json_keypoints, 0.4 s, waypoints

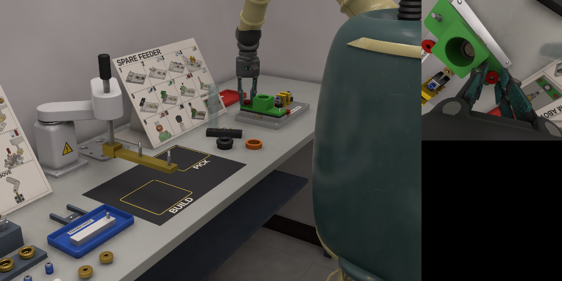R 652 -497 924, 0 -1 -100, 85 52 0, 25. Base. Camera -132 960 1449, 50 -78 -38, -84 -54 0
{"arm": {"points": [652.4, -495.8, 1044.0, 633.3, -508.5, 924.1, 671.5, -485.0, 923.9]}, "base": [0.0, 0.0, 0.000]}

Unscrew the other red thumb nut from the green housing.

{"arm": {"points": [652.8, -496.6, 1043.6, 649.3, -513.9, 923.6, 655.8, -479.5, 923.6]}, "base": [-0.1, 0.0, 0.000]}
